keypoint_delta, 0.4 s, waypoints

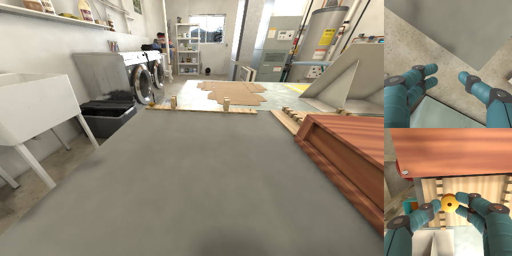R 586 86 328, 0 100 0, -99 0 11, 20, tips 0 -19 145, 12 19 146, -12 18 146. L -313 138 108, 0 100 0, 43 0 -90, 31, tips 0 25 146, 12 -23 146, -12 -24 147. Base. Head -30 32. Camera 249, 0 53 85, 100 0 0

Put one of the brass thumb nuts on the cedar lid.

R558499464486501501515501498t500510496i500493498m500492498 L500500500498500504502500496t500500500i500500500m500500500 B500500500 E501500
